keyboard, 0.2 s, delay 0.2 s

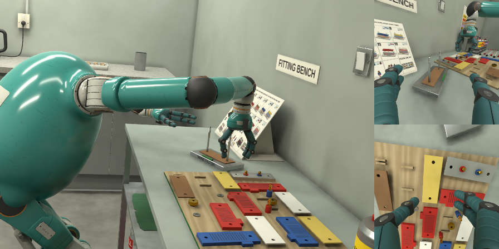R 218 461 1528, 1 100 0, 93 -1 37, 68, tips 0 -44 146, 12 42 147, -12 42 147. L 32 454 1879, 84 8 -54, -54 0 -84, 126, tips 0 75 145, 12 -74 147, -12 -74 147. Base. Camera 583, 3 24 97, 99 -11 0

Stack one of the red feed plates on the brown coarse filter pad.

R> d5 f12 s33 e2
